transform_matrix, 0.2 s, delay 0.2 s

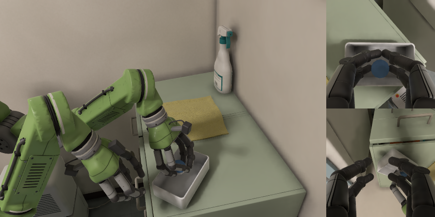R 516 -100 80, 43 -2 -90, 6 100 0, 30, tips 18 -23 146, 18 23 146, -18 23 146, -18 -23 147. L 645 -37 35, 31 -28 -91, -67 -74 0, 0, tips 18 8 143, 18 -6 142, -18 -25 146, -18 24 146. Camera 583 -473 556, 6 80 -59, 98 -15 -11
right matrix: -0.903 0.058 0.425 0.516 0.053 0.998 -0.022 -0.100 -0.426 0.003 -0.905 0.080; gripper: 0.030; thumb: 0.018 -0.023 0.146; index: 0.018 0.023 0.146; middle: -0.018 0.023 0.146; ring: -0.018 -0.023 0.147
left matrix: 0.671 -0.673 0.310 0.645 -0.612 -0.739 -0.280 -0.037 0.418 -0.002 -0.908 0.035; gripper: 0.000; thumb: 0.018 0.008 0.143; index: 0.018 -0.006 0.142; middle: -0.018 -0.025 0.146; ring: -0.018 0.024 0.146

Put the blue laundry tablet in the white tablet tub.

right matrix: -0.903 0.058 0.425 0.516 0.054 0.998 -0.022 -0.100 -0.425 0.003 -0.905 0.080; thumb: 0.018 -0.022 0.146; ring: -0.018 -0.023 0.146
left matrix: 0.669 -0.674 0.314 0.646 -0.609 -0.739 -0.287 -0.037 0.426 0.001 -0.905 0.002; thumb: 0.018 0.007 0.143; index: 0.018 -0.005 0.141; middle: -0.018 -0.007 0.141; ring: -0.018 0.005 0.141
